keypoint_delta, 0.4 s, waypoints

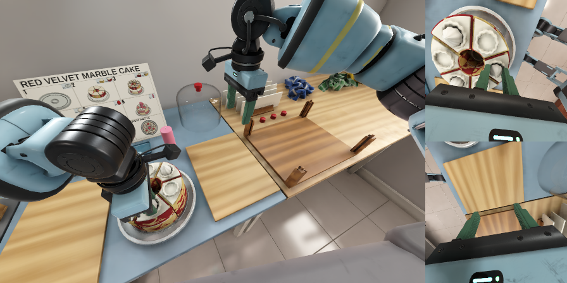R 73 235 344, -1 100 -1, -39 0 92, 75. L -146 340 125, 0 100 0, 37 0 -93, 26. Base. Camera 461, 0 72 69, 100 0 0

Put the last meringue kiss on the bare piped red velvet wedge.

R500500500 L500500500507500483494500517 B500500500
